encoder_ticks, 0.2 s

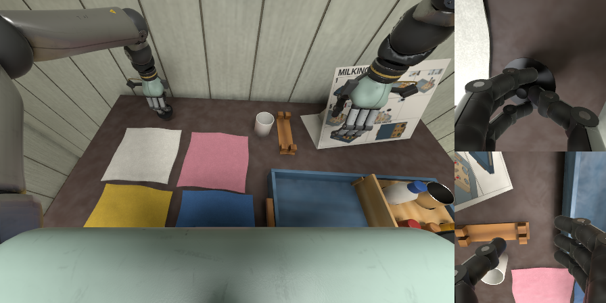R joints 145 55 -132 119 -82 28 -32, 443 -331 1012, 0 0 -100, -100 6 0, 56, tips 0 -38 145, 23 35 147, 0 36 147, -23 36 146. L joints 107 27 -125 66 -71 24 -54, 657 277 872, 0 0 -100, 100 -6 0, 9, tips 0 6 142, 23 -1 142, 0 -21 148, -23 -2 142. Torso joints 654. Base. Head 0 58. Camera 124 -1 1366, 53 0 -85, 0 -100 0
3702,2677,545,3403,1113,2365,1680,56,0,-38,145,23,35,147,0,36,147,-23,36,146,3267,2351,628,2802,1243,2327,1432,9,0,6,142,23,-1,142,0,-21,148,-23,-2,142,654,0,0,2048,2047,2709

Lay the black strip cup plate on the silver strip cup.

3702,2678,545,3403,1113,2365,1680,56,0,-38,144,23,35,146,0,35,147,-23,36,146,3290,2357,635,2819,1223,2332,1435,0,0,-2,139,23,-1,143,0,2,141,-23,-3,143,654,0,0,2048,2047,2709
